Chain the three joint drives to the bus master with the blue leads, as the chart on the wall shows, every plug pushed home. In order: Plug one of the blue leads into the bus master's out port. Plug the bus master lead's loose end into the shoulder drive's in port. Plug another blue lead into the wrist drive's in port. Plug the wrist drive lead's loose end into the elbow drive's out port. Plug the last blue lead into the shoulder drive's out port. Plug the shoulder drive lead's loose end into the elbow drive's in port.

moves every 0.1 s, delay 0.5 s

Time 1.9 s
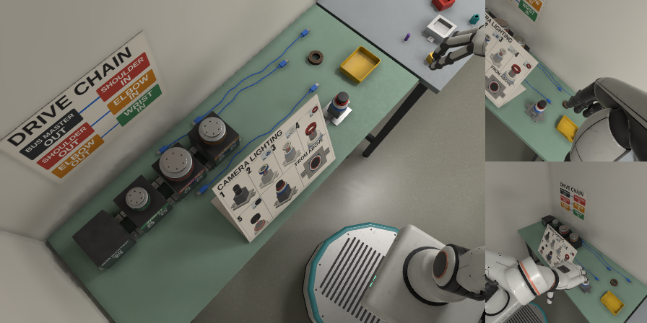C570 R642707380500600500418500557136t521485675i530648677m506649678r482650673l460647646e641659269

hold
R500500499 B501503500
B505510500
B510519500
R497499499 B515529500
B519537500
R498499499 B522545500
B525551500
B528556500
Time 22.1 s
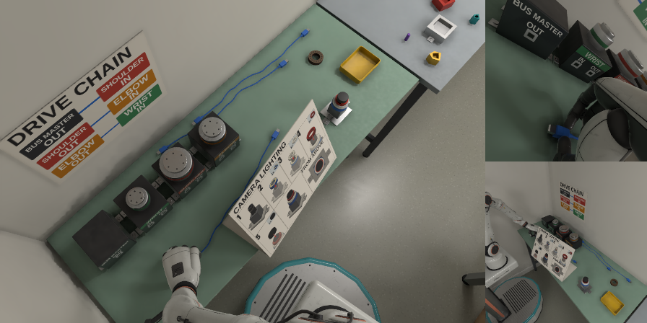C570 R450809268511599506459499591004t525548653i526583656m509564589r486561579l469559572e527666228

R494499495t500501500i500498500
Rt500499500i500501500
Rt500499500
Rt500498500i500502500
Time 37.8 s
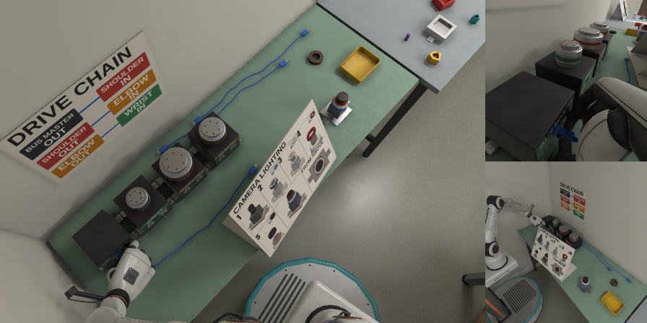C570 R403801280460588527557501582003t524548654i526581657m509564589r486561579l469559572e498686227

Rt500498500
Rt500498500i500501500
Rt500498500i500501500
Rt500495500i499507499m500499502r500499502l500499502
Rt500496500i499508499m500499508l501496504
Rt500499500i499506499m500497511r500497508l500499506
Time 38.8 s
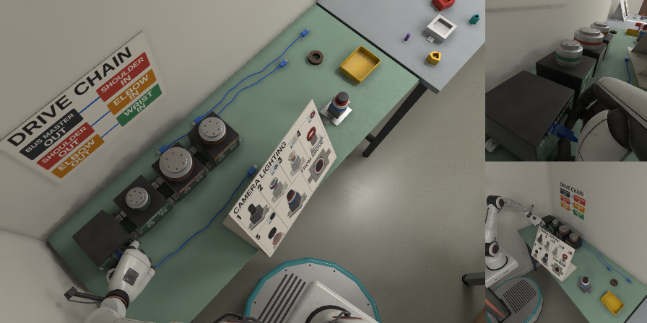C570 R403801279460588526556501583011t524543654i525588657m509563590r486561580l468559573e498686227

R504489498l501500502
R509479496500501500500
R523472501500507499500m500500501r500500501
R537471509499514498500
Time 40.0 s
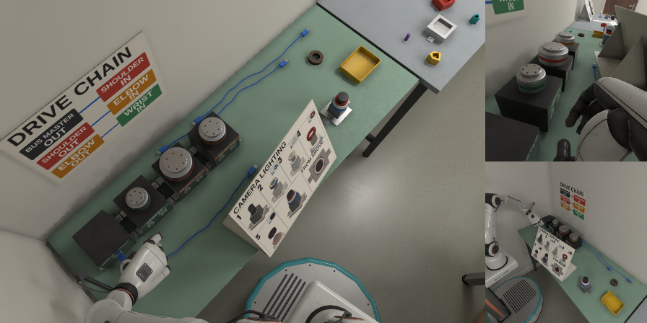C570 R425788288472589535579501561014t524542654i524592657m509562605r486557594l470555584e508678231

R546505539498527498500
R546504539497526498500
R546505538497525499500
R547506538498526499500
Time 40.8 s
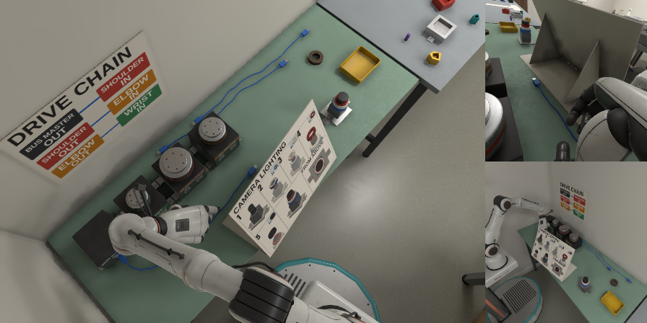C570 R466791321505593536599499489017t524540654i524594657m509562605r486557594l470555584e509684254

R540508530499518500500
R531506524500511501500
R517503513
R506500504
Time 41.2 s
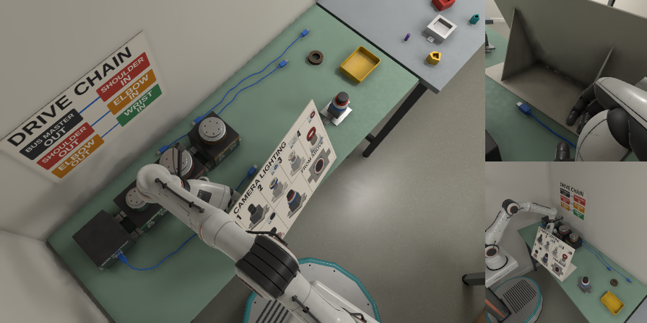C570 R487795336518595527588497452017t524540654i524594657m509562605r486557594l470555584e513691270

R500499499
hold
hold
hold
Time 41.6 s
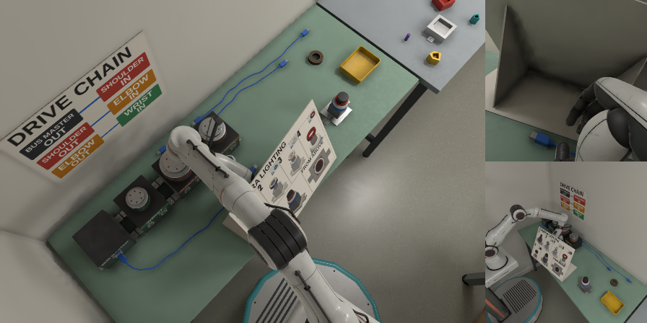C570 R503799348523595520574496432017t524540654i524594657m509562605r486557594l470555584e518695280

R500499498
hold
hold
hold
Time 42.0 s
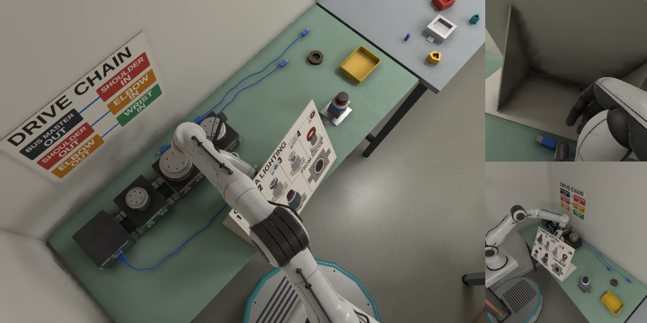C570 R503799348523595521574497433017t524540654i524594657m509562605r486557594l470555584e518695280

R504510505500498500500
R508520511500496500500
R508523511500496500500
R505517507t500503500i500497500
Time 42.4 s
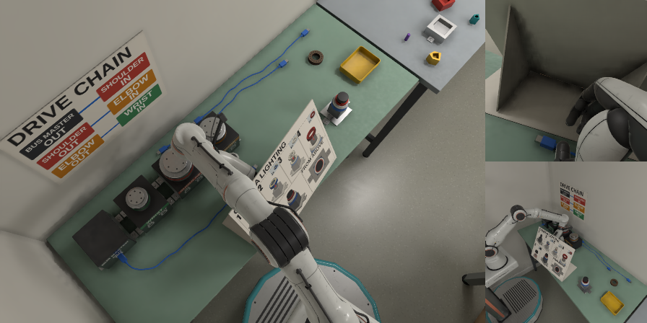C570 R503799348523595521574497433017t524540654i524594657m509562605r486557594l470555584e518695279

R503512502t500506500i500495500
R501508501t500505500i500495500
R500504500i501495500
Ri501495500
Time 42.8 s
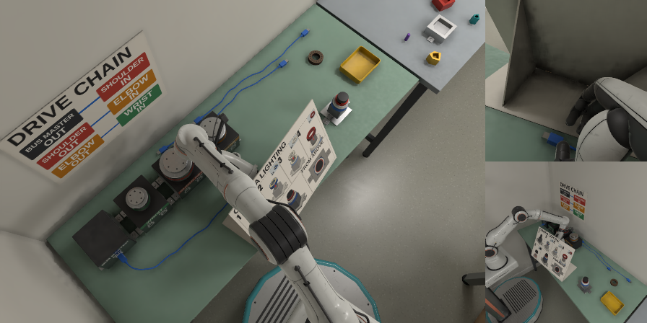C570 R506805352522595521577496436017t524540654i524594657m509562605r486557594l470555584e518698282

Rt500501500i500495500
Rt500502500i500495500
Rt500503500i500495500
Rt500504500i501495500
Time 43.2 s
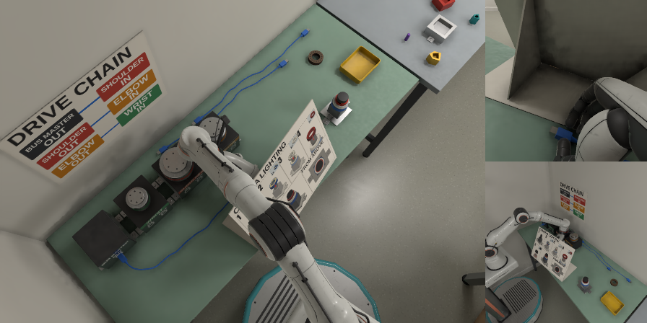C570 R506810353522595522577496436009t524545654i525588657m509562605r486557594l470555584e517701283

Rt500501499i500499499
Rt501504498i501496497m500500497r500500497l500501498
Rt501507496i501492495m500499495r500500496l501500496
R501498499t501509496i502491495r500500496l501501496
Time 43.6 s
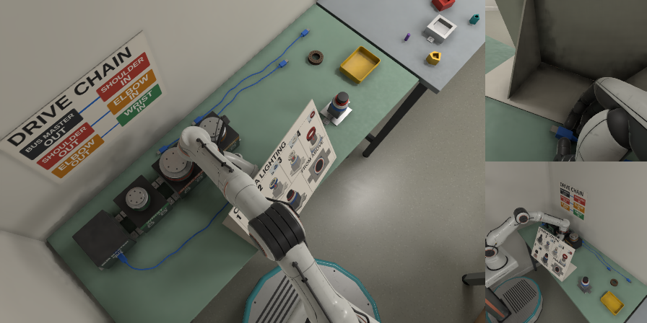C570 R506810353522595522577497436004t524547655i525583657m509562605r486557594l470555584e517700283

R501493499t501509497i502491496m500500495r500500496l501501496
R500487499m500500495r500500496l501501496
R500479500r500501496
R500476500m500500496r500501496l500501497
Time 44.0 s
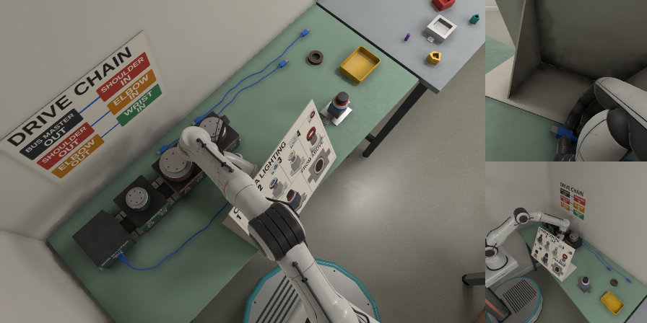C570 R506810353522595522577497436002t524548654i526582656m509561602r486557591l470556582e517701283

R501484500m500500496r500501496l500501497
R501495499
Rm500501497r499501497l500501497
hold
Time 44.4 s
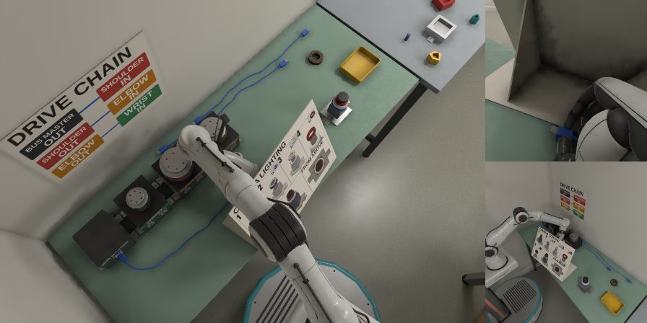C570 R506805353522595522577497436001t524548654i526581656m509561596r486557586l470557577e518698282

R499498498t501511496i501489495m500502498r499502498l500501498
R490494493500499500500t502513494i502487493m500502498
R481490487500497500500t502514494r500502499
R478489483500490500500t502515494i503485493r500502499
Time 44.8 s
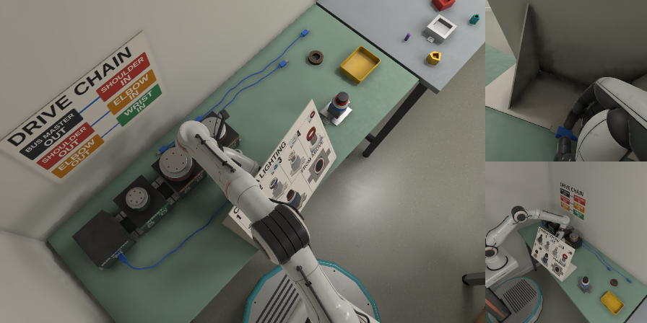C570 R506801353522595522577497436002t524548654i526581656m509561592r486558582l470558574e519697281

R480492484500482500500
R481494483500478500500
R481496483500478500500
R481496483500478500500
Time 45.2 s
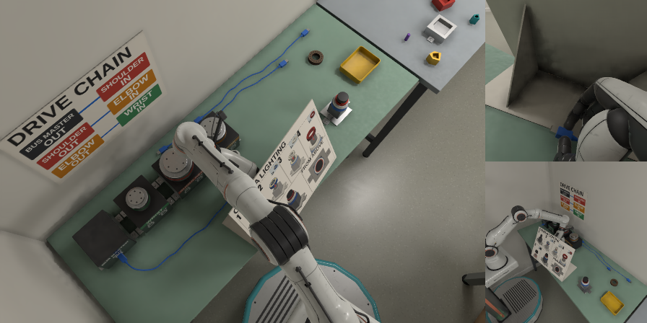C570 R501799350521595522578497438003t524549654i526581656m509564589r486560580l469559572e517696279

R480496484500477500500
R481497484499477500500
R482498485499478500500
R482500486500478501500
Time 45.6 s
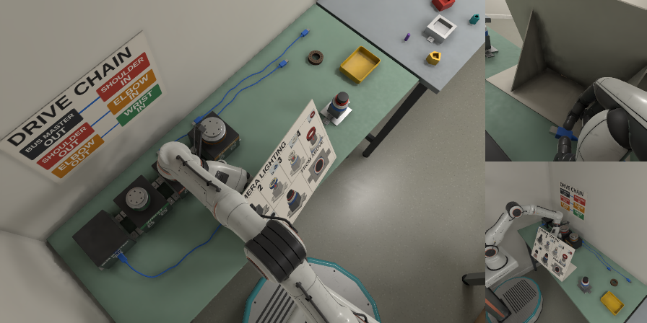C570 R492796344514595528593497464003t524549654i526581657m509564589r486561580l469559572e515688269

R481501486500478501500
R481501485500478500500
R481501486500478500500
R480503486500478501500
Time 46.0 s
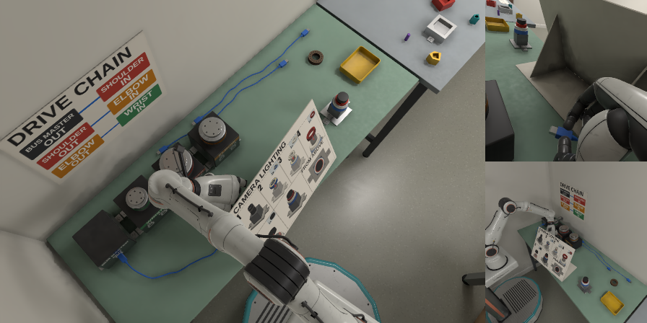C570 R483796337504595530600496498003t524549654i526581657m509564589r486561580l469559572e516681259

R481505486499478501500
R482506488499478500500
R484506491500480501500
R486507495500485501500
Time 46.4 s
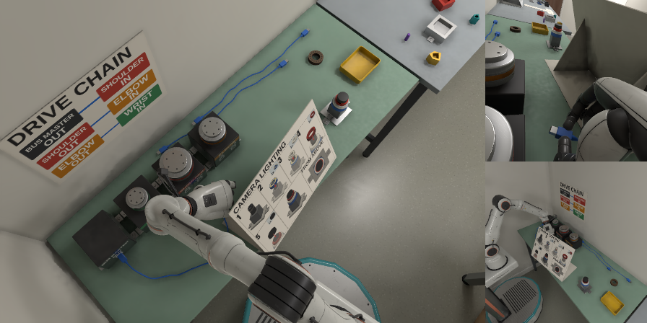C570 R473797331494595530595496531003t524549654i526581657m509564589r486561580l469559572e517677252

R488505499500490501500
R491503503
R496502504
R499501503500500500500
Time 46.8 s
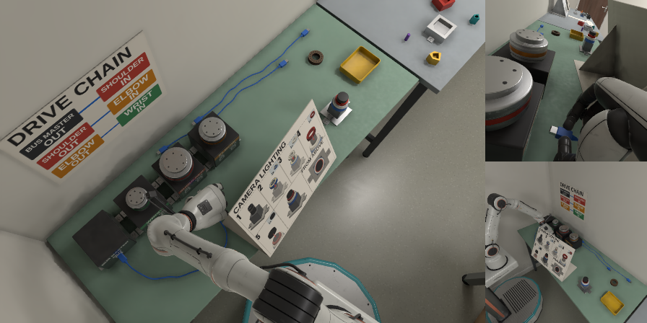C570 R464800326485595526580497560003t524549654i526581657m509564589r486561580l469559572e519674247

hold
hold
R501499499500500501500
hold
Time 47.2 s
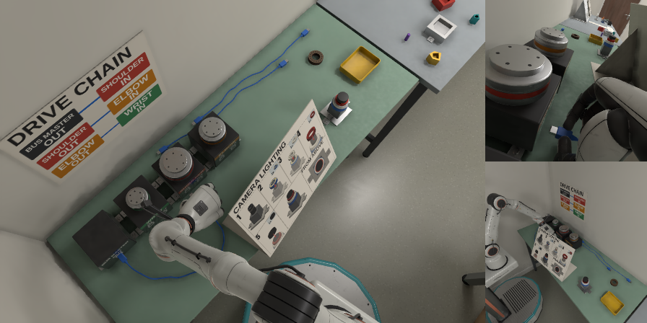C570 R460802326482595524574497567003t524549654i526581657m509564589r486561580l469559572e518675247

R501499500t503515493
hold
hold
hold
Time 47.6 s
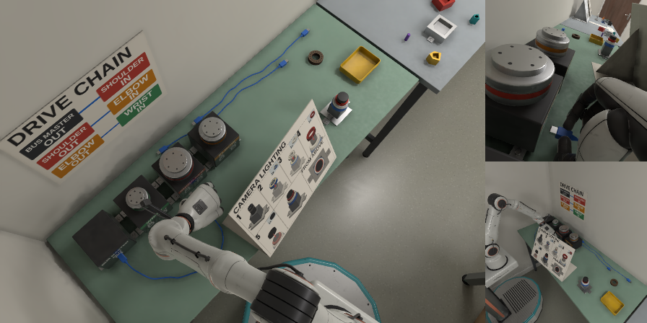C570 R460802327482595524574497567003t524549654i526581657m509564589r486561580l469559572e518675247

R502499500
hold
hold
R501499500
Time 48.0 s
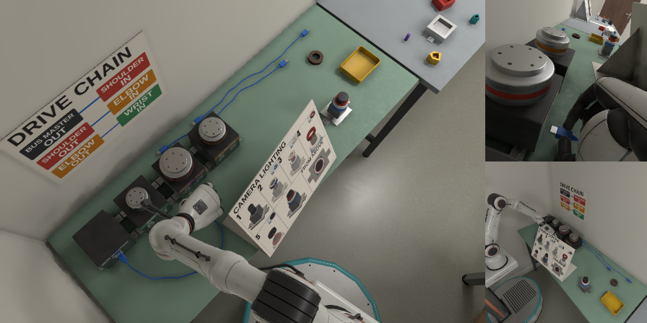C570 R460802327482595524574497567003t524548654i526581657m509564589r486561580l469559572e518675247

hold
R499499501
R497498503501499499500
R496498504501498499500
R497498503
R498498503
R498499503
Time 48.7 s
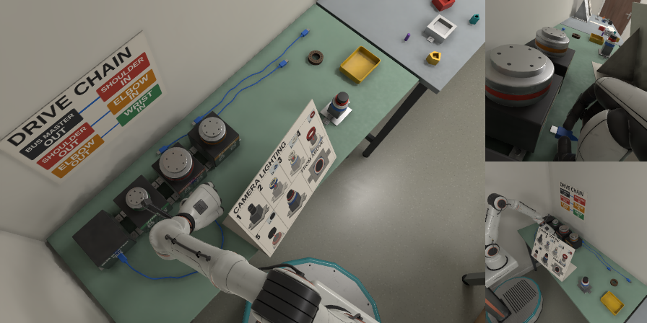C570 R460802327482595524574497567003t524548654i526581657m509564589r486561580l469559572e518675248

R498499503
R498499502
R498499502
hold
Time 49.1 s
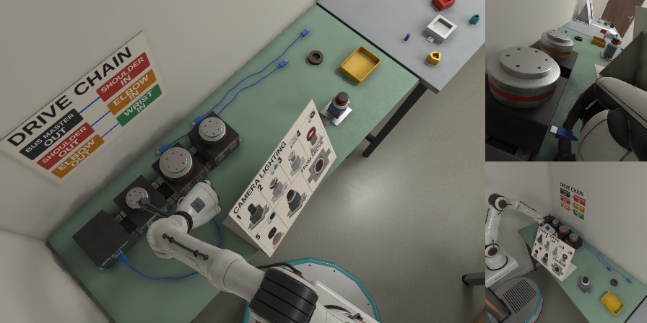C570 R458801329482595524573496568003t524548654i526581657m509564589r486561580l469559572e517675248

hold
hold
R498499502t504516493i503485491
R496499504
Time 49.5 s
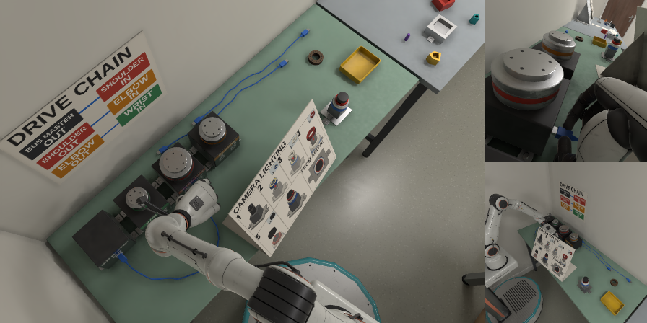C570 R457802330482595524573496568003t524549654i526581657m509564589r486561580l469559572e516676249

R494498506i502484491
R492498506t504516493
R492498506
R494499505
hold
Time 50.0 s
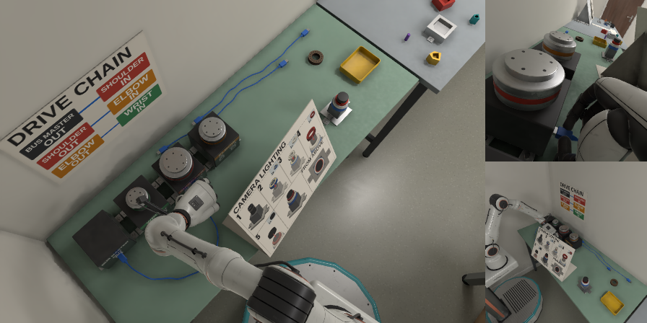C570 R457802330483595525573496568002t524549654i528581657m509564589r486561580l469559572e516677249

Rt503516493
hold
R496499504
R499499501
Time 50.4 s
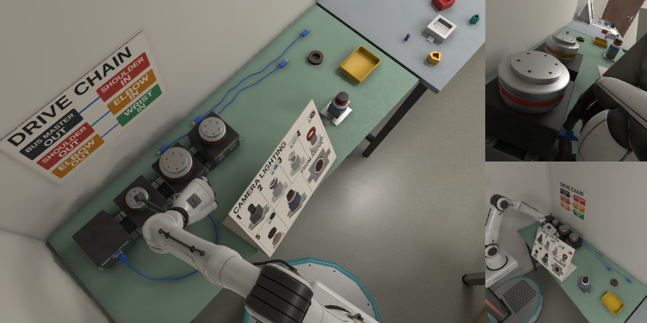C570 R455801331483595524573496568003t523549654i526581657m509564589r486561580l469559572e515678250

R502499499
R503499498
R503499498
R503499498
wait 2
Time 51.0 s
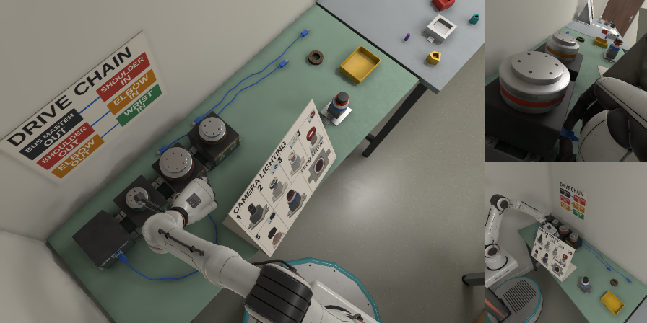C570 R455801332482595525573496568003t523549654i526581657m509564589r486561580l469559572e515677250

Rt502513494i503488493
Rt501504498i501496498
Rt500499500i499500500
Rt500498500i499501500
Rt500498500i500502500
Rt500498500i500502500
Rt500495500i499507499m500499502r500499502l500499502
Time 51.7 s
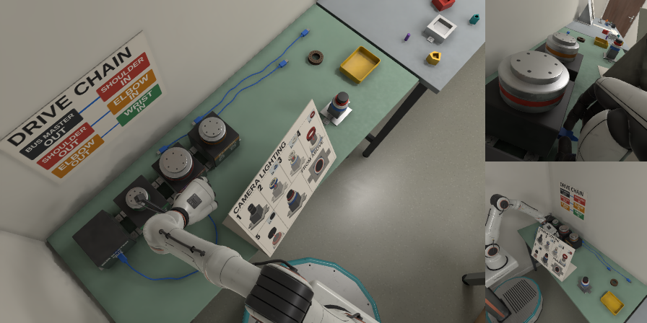C570 R455801331482595525573496568003t524549654i527581657m509564589r486561580l469559572e516677249

Rt500495500i499507499m500499508r500500505
Rt500498500m500497511r500499506l500499506
Rt501501500m500498510r500495506l502496506
Rt500502500m500500507r500496506l501498507
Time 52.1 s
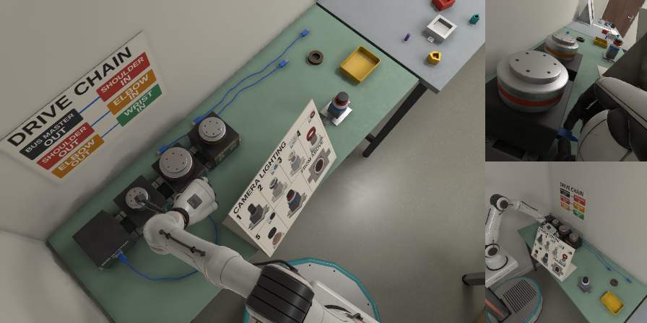C570 R456801331482595525573496568007t524546655i526583657m509564589r486561580l469559572e516677249

Rt500501500m499501505r500499506l500500504
R501498500r500501505l500501504
R502491498r500500503
R505482496m500500501r500500502
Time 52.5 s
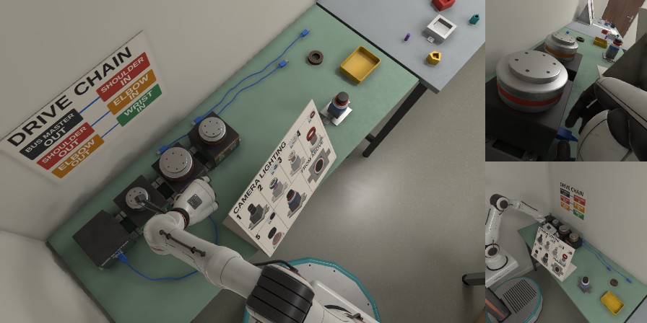C570 R456801331482595525573496568013t524542655i525590656m509561599r486560585l469558576e516677249

R509471496l501499501
R511464497
R510463499
R508467501
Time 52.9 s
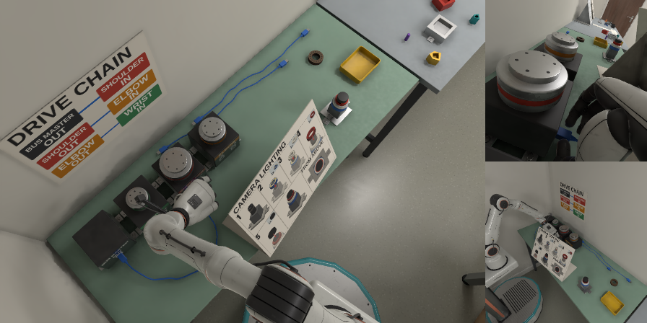C570 R456801331482595525573496568012t524543655i525591657m509562605r486557592l469556583e516676249

R505479502
hold
R501500500
hold
